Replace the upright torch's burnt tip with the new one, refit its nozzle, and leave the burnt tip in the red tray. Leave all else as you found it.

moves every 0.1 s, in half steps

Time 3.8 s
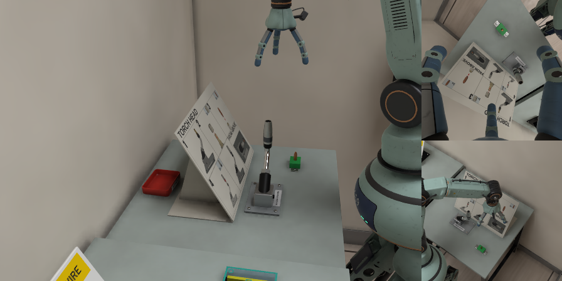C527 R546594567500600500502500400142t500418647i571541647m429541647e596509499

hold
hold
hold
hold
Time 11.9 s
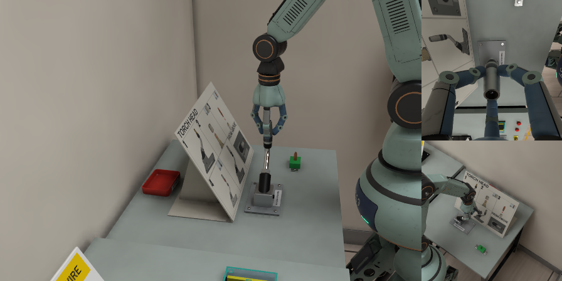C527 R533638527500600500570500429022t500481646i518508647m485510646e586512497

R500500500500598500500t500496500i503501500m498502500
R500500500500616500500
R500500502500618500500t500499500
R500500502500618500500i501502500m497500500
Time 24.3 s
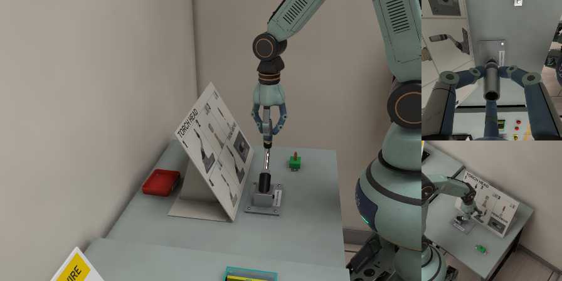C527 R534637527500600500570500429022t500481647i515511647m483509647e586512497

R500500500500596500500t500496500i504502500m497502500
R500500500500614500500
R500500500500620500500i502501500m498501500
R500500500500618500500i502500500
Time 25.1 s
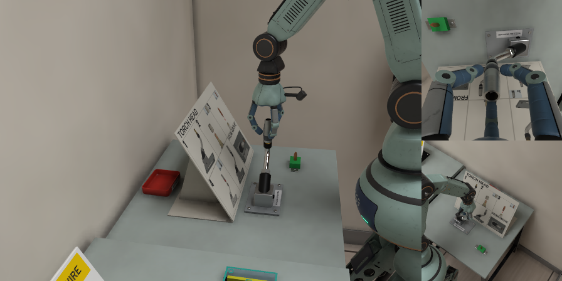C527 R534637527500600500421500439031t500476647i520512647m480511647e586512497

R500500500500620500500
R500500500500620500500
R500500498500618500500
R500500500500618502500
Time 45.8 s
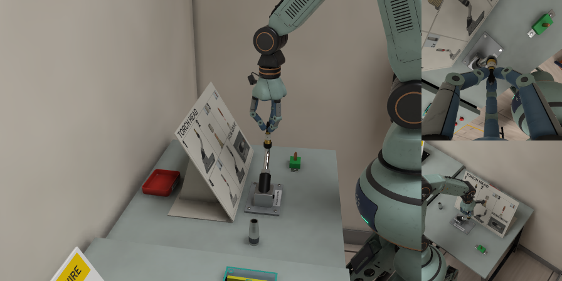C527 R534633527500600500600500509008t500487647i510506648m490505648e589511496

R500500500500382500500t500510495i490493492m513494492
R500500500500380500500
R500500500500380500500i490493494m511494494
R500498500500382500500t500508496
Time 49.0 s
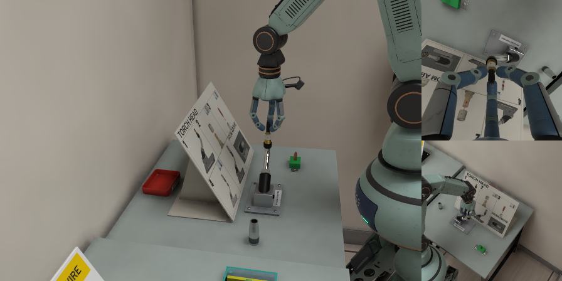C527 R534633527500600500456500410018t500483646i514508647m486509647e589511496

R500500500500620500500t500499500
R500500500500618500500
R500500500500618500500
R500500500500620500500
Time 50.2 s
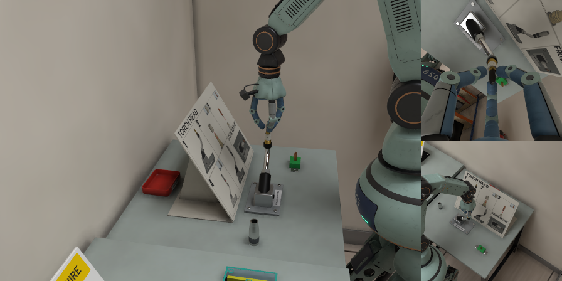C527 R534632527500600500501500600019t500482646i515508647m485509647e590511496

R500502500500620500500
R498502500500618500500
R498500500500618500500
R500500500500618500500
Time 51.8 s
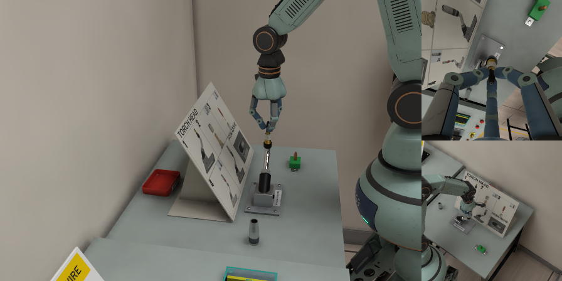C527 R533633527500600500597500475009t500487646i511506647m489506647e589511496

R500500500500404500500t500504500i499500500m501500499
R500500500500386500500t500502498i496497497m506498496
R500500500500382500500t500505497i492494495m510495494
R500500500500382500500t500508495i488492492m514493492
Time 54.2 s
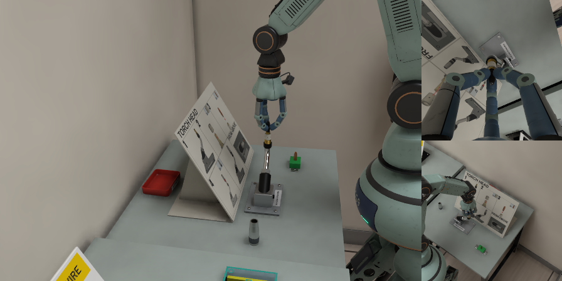C527 R533632527500600500532500405006t500489646i509506646m491505647e589511496

R500498500500390500500t500505497i492495495m509496495
R500498500500438500500t500502499i497498499m503499499
R500500502500492500500t500499500i501501500m499501500
R500500502500554500500t500497500i503502500m497502500
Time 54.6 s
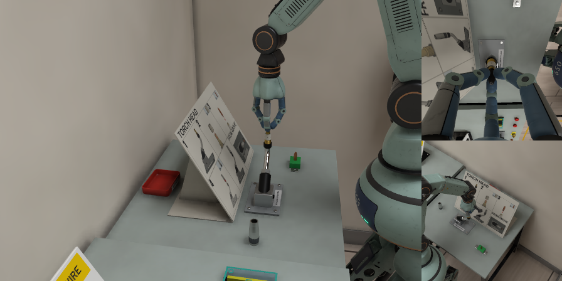C527 R534632527500600500572499430008t500488646i510506647m490506647e589511496

R500500500502598500500t500496500i504502500m497502500
R500500500502616500500
R500500500500618500500t500499500m497501500
R500500500500620500500t500499500i502501500
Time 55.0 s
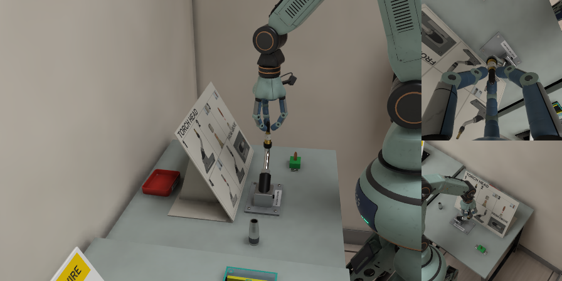C527 R534632527500600500499500400015t500484646i514508647m487508647e589511496

R500500500500620500500
R500500498500618500500m499501500
R500500500500618500500t500499501
R500500500500618500500
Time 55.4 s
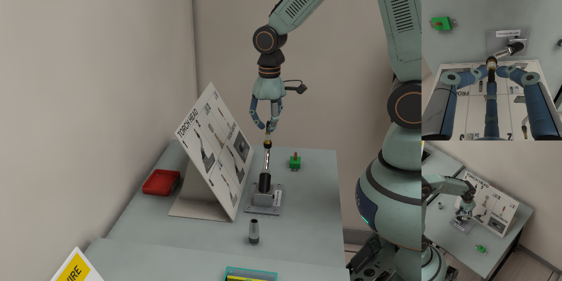C527 R534632527500600500421500438018t500483646i515509647m485508647e589511496

R500500500500620500500
R500500500500620500500
R498500500500618500500
R500500500500618500500
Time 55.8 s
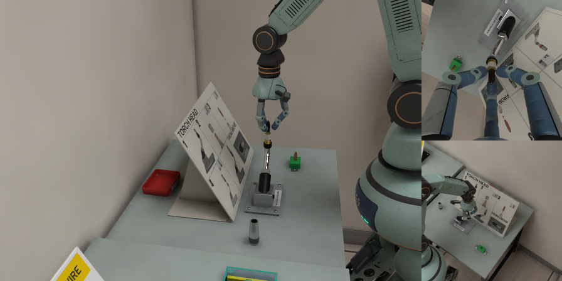C527 R533632527500600500403500524019t500483647i515509647m485509647e589511496

R500500500500618500500
R502500500500618502500
R502500500500620502500
R500500500500620500500
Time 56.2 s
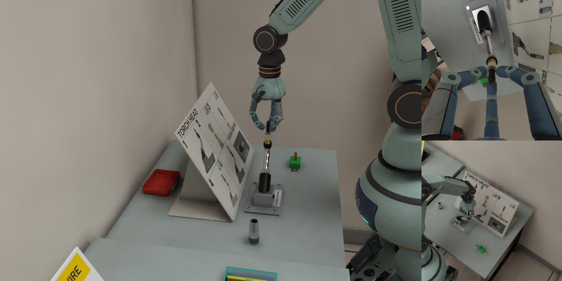C527 R534632527500600500458500591019t500483647i515509647m485509647e590511496

R500502500500618500500
R500502500500618500500
R500500500500620500500
R500498500500620500500
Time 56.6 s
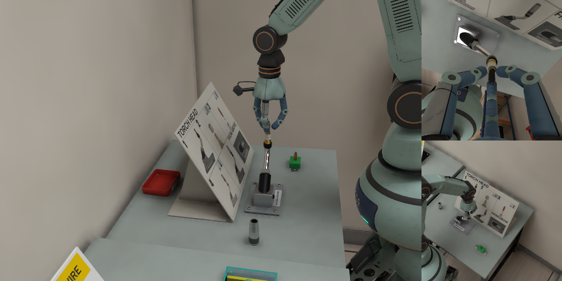C527 R534632527500600500545500589019t500483647i515509647m485509647e589511496

R500500500500618500500
R500500500500618500500
R500500500500618500500
R500500500500620500500
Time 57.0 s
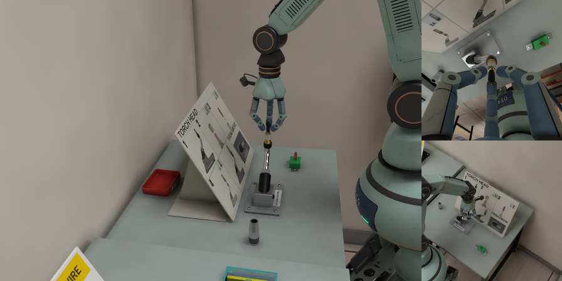C527 R534632527500600500598500520019t500483647i515509647m485509647e589511496

R500500498500610500500
R500500498500568500500
R500500500500524500500
hold
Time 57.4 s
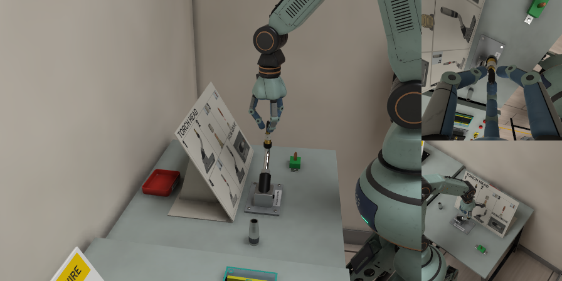C527 R534632527500600500595500468019t500483647i515509647m485509647e589511496

hold
R500500500500498500500t500506500i496497500m505497500
R500500500500494500500
R500500500500492500500t500506500i495497500m505497500
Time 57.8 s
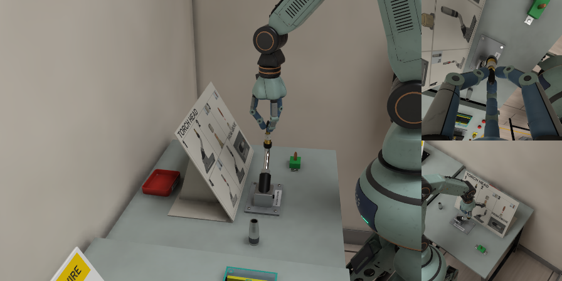C527 R534632527500600500596500470011t500487647i512506647m489507647e589511496

R500500500500484500500t500504500i495498500m505497500
R500500500500446500500t500501500i495498500m505497500
R500500500500404500500t500504498i497498498m504498498
R500500500500384500500t500507496i493495495m508496495
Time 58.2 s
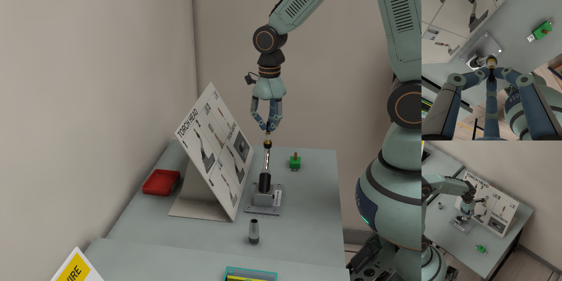C527 R534632527500600500598500521008t500488648i510506647m490505648e589511496

R500500500500382500500t500511495i490493493m512494492
R500500500500382500500t500510495i489493493
R500500500500382500500
R500498500500382500500
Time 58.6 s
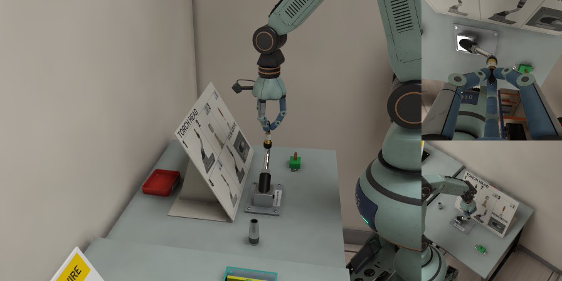C527 R533632527500600500545500589006t500489647i510506647m491506647e589511496

R500498500500382500500
R498498500500382500500
R498498500500380500500
R500498500500382500500
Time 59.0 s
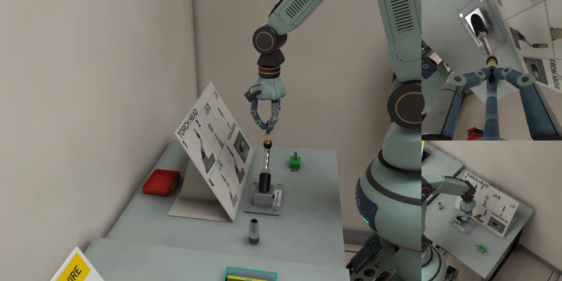C527 R533632527500600500458500591006t500489647i509506647m491506647e589511496

R500498502500380500500
R500498502500382500500
R498498500500382500500
R500498500500382500500
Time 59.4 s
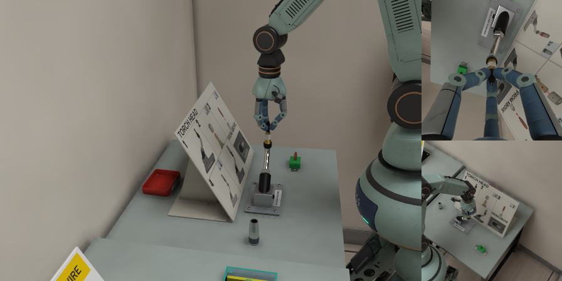C527 R534632527500600500403500524006t500489647i510505646m491505647e589511496

R500498500500382500500
R500498500500380500500
R500498500500380498500
R500498500500382498500
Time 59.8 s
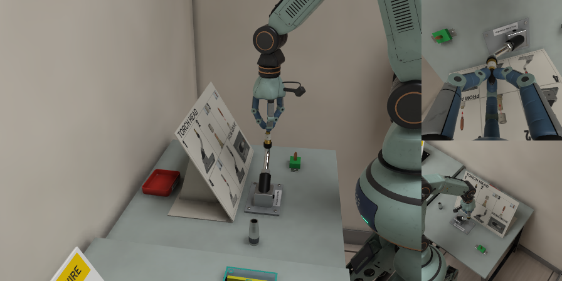C527 R534632527500600500421500439006t500489647i510506647m491506647e589511496

R500498500500380500500
R500498500500382500500
R500498498500382500500
R500498500500380500500
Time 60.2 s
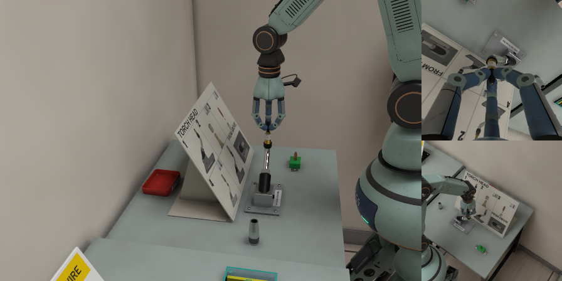C527 R533632527500600500498500400006t500489647i510505647m491505647e589511496

R500498500500380500500
R500498500500380500500
R500498500500390500500t500507497i493494496m509495495
R500498500500436500500t500502499i497498499m503498499
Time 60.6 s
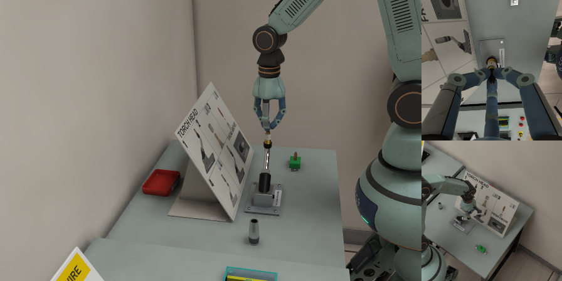C527 R533632527500600500572500430006t500489647i510506647m491506647e589511496

R500498500500492500500t500499500i501501500m499501500
R500498500500552500500t500497500i503502500m497502500
R500498500500596500500t500495499i504503499m496502499
R500500500500614500500t500494499i505503499m495502499
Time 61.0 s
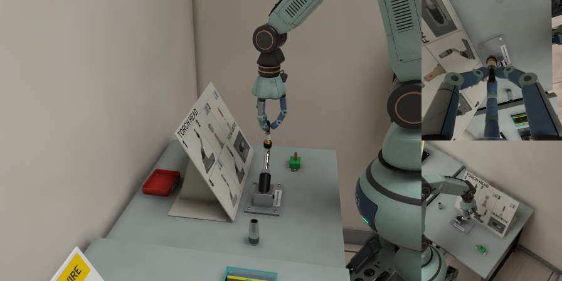C527 R533632527500600500533500406014t500485647i513508646m488507647e590511496

R500500500500618500500t500496500i503502500
R500502500500618500500t500499500m498501500
R500500500500616500500
R500500500500618500500
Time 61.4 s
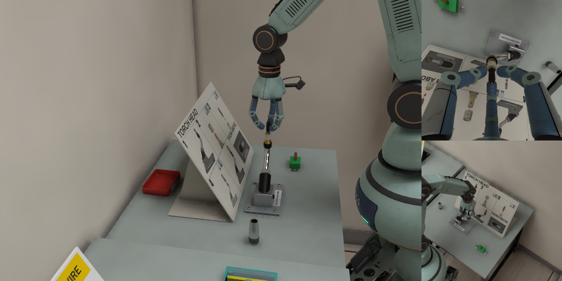C527 R533632527500600500448500415019t500483647i516509647m485509646e590511496

R500500500500618500500
R500502500500616500500
R500502500500616500500
R500500500500616500500
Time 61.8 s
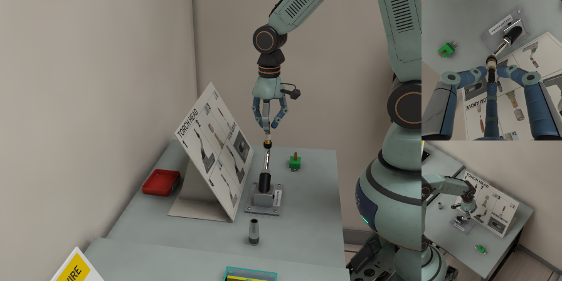C527 R533632527500600500401500486019t500483647i516509647m485509646e590511496

R502500500500618500500
R500500500500616500500
R500500500500616500500
R500500500500616500500
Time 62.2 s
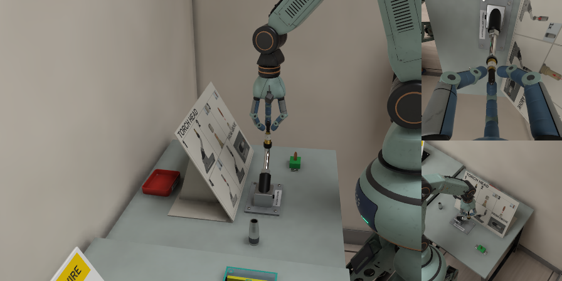C527 R533632527500600500426500568019t500483647i516509647m485509646e589511496

R500500500500618502500
R500500500500618502500
R500500500500616500500
R500500500500618500500
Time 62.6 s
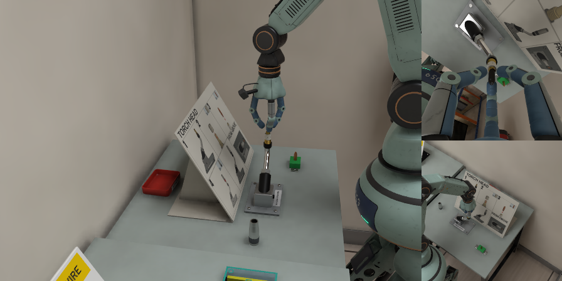C527 R533632527500600500506500600019t500483647i516509647m485509646e589511496

R500500500500616500500
R500498500500616500500
R500498500500610500500
R500500500500568500500
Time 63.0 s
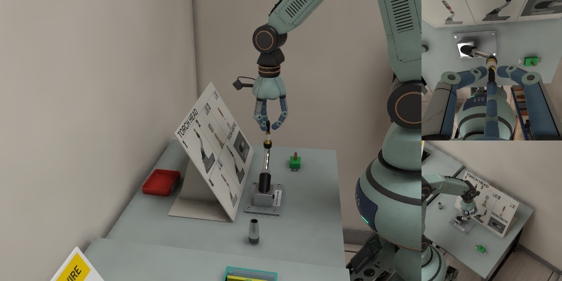C527 R533632527500600500577500564019t500483647i516509647m485509646e590511496

R500500500500524500500
hold
hold
R500500498500496500500t500505500i496497500m504498500
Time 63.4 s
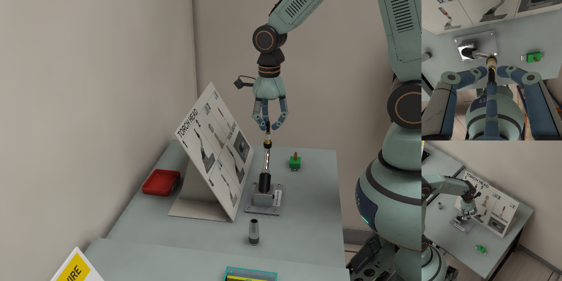C527 R533632527500600500579500561019t500483647i515509647m485509647e590511496

R500500498500494500500
R500500500500492500500t500505500i495497500m504498500
R500500502500486500500t500505500i495497500m504497500
R500500500500452500500t500505500i495497500m504497500
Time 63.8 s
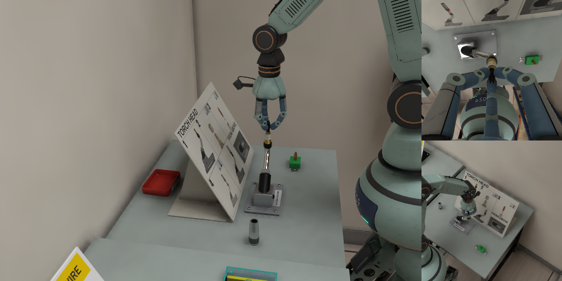C527 R533632527500600500572500570009t500488647i511506647m489506647e590511496

R500502500500412500500t500500499i499500500m504497500
R500502500500394500500t500503498i496497497m504498498
R500500500500392500500t500506496i492494494m508496495
R500500500500392500500t500510495i488492492m512495492
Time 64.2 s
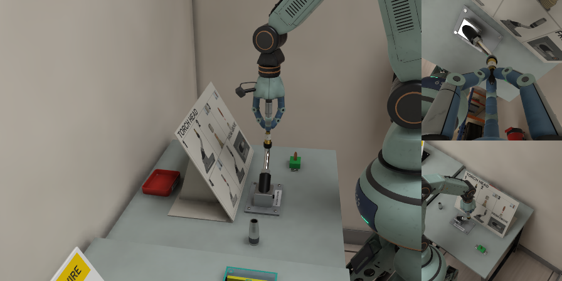C527 R533632527500600500502500600007t500489646i510506647m490505647e590511496

R500500500500392500500i489492493
R500498500500392500500
R500498500500394500500m511495494
R500498500500394500500
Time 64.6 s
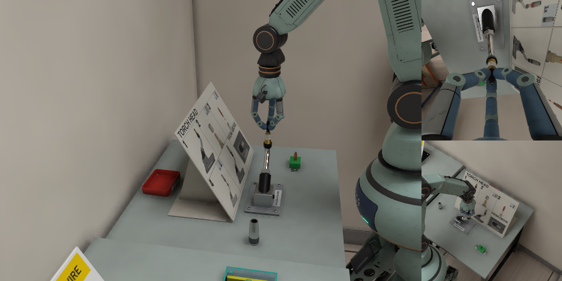C527 R534632527500600500429500570006t500489646i509506646m490505646e590511495

R500498500500390500500
R500498500500392500500
R500498500500392500500
R500498500500392498500
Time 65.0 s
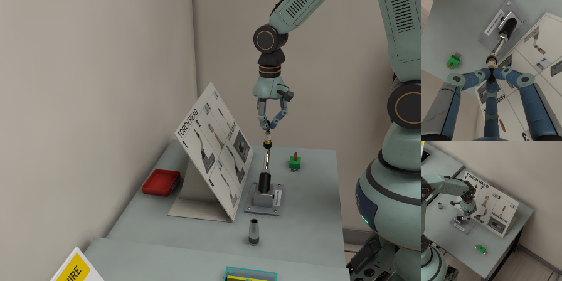C527 R534632527500600500400500495006t500489646i509506646m490505646e590510495

R500498500500394498500
R500498500500392500500
R500498500500390500500
R500498500500392500500
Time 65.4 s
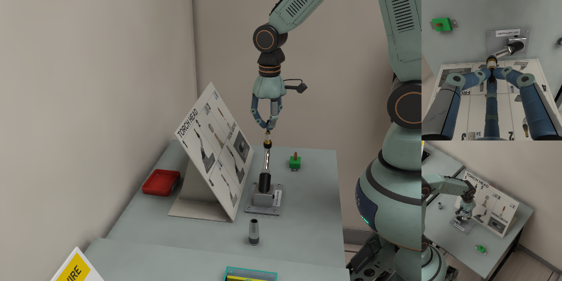C527 R534631527500600500435500424006t500489646i510505646m491506646e590510495

R498496500500398500500
R500486500500438500500
R502474500500478500500
R502480500
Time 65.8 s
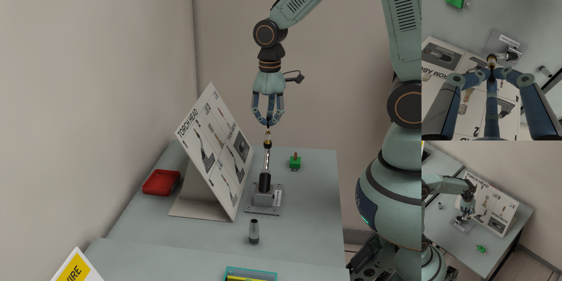C527 R534628527500600500469500405006t500489646i510505646m491506646e592510494

R500492500
hold
hold
R486492499500488500500
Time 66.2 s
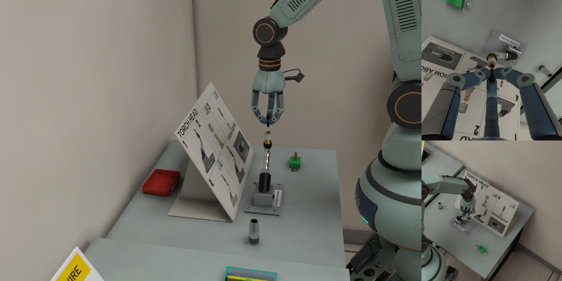C527 R533627527500600500470500405006t500489646i510505646m491506646e593510494

R470480501500474500500t500507497i491493495m510495495
R446464503500468500500m509495495
R426450506500468500500i491494495
R416444508500468500500m508495495
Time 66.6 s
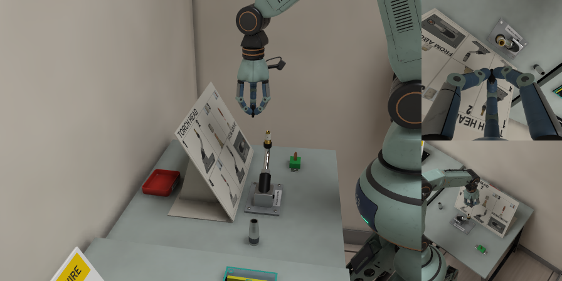C527 R520618528500600500493500400006t500489646i510505647m491506646e589511495

R411444510500470500500t500507497
R407446510500470500500
R404450507500468502500i491495495
R400458507500468502500
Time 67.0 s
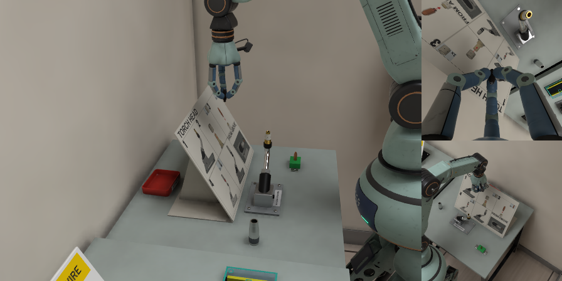C527 R500607530500600500517500401006t500489647i510505647m491506646e578515499

R397464509500468500500
R393478511500468500500
R391490513500470502500
R395502513500470502500
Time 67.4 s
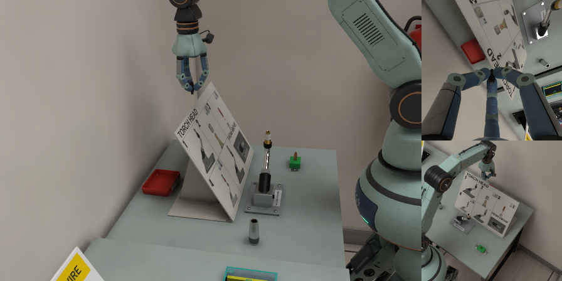C527 R477602533501600500539500408006t500489647i510505647m491506646e560527504

R399514511500468502500
R402534507500468502500
R410554508500470502500
R430576509500472502500m507495496
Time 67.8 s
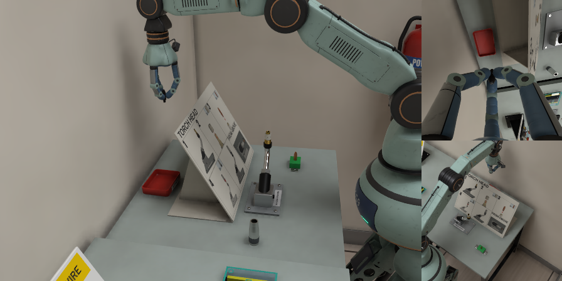C527 R457611535501600500560500420006t500489647i510505647m491506646e541548509

R449594510500478502500
R470602505500488502500
R486606501
R494608502
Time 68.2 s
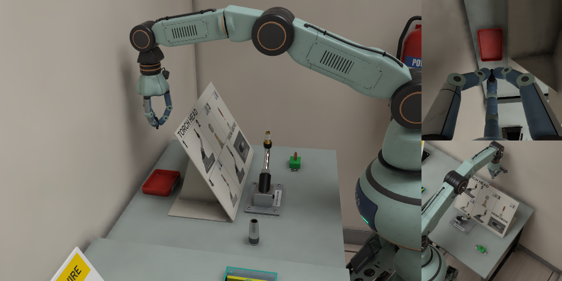C527 R451633535501600500566500425006t500489647i510505647m491506646e534562511

R496610502
R498608502
R498606500
R498604498
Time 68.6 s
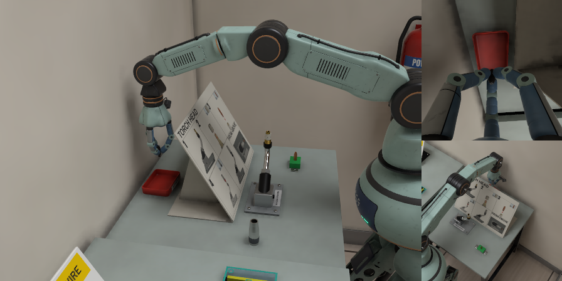C527 R451657536500600500566500425006t500489647i510505647m491506646e531570512

R500594498
R502570500
R502544500
R502522500
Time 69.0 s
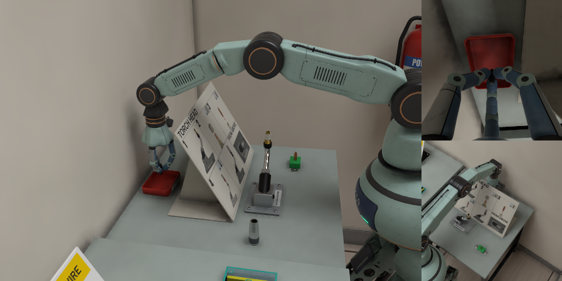C527 R451670535500600500566500425006t500489647i510505647m491506646e529577512

hold
R500498500
hold
R500500500
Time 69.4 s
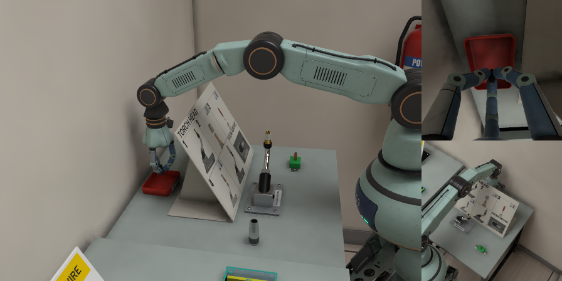C527 R451670535500600500566500425006t500489647i510505647m491506646e529577512

R500510498m506494496
R500524498
R500534498
R500538498
